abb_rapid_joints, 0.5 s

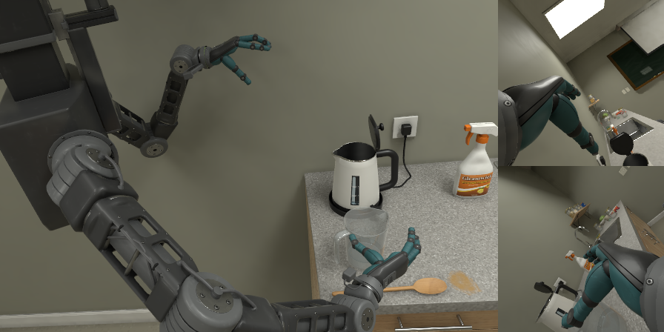R joints 41 64 -77 73 -130 -42 -68, 614 -372 215, 41 91 4, 91 -41 4, 96, tips 16 -21 117, 21 115 119, 4 116 120, -13 116 117. L joints 25 22 -11 136 30 -58 11, 532 107 523, 71 -41 -57, -49 29 -82, 96, tips 15 12 123, 21 -106 124, 4 -106 125, -13 -107 122. Torso joints 559. Base. Camera 151 -905 890, 25 80 -55, 92 -37 -13
T_ROB_R: MoveAbsJ [41.2,64.1,-77.0,73.2,-129.5,-42.2,-68.2], vmax, fine, tool0;
T_ROB_R: g_MoveTo 96.0;
T_ROB_R: Set_thumb [16.0,-21.2,117.5];
T_ROB_R: Set_index [20.8,115.0,119.0];
T_ROB_R: Set_middle [3.9,115.6,120.0];
T_ROB_R: Set_ring [-12.8,116.0,116.7];
T_ROB_L: MoveAbsJ [25.0,21.7,-11.0,136.0,30.1,-57.6,10.7], vmax, fine, tool0;
T_ROB_L: g_MoveTo 96.0;
T_ROB_L: Set_thumb [15.1,12.0,123.1];
T_ROB_L: Set_index [21.1,-105.7,124.2];
T_ROB_L: Set_middle [4.0,-106.2,125.3];
T_ROB_L: Set_ring [-12.5,-106.9,121.5];
Set_torso [559.0];
Set_base [0.0,0.0,0.0];

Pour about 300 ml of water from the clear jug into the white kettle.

T_ROB_R: MoveAbsJ [41.2,66.4,-76.5,76.3,-129.0,-41.4,-68.5], vmax, fine, tool0;
T_ROB_R: Set_thumb [16.6,-21.5,117.4];
T_ROB_R: Set_index [20.9,114.9,119.1];
T_ROB_R: Set_middle [3.9,115.5,120.1];
T_ROB_R: Set_ring [-12.7,115.2,117.2];
T_ROB_L: MoveAbsJ [25.1,21.6,-11.1,136.0,30.0,-57.7,10.7], vmax, fine, tool0;
Set_base [-0.1,0.0,0.0];
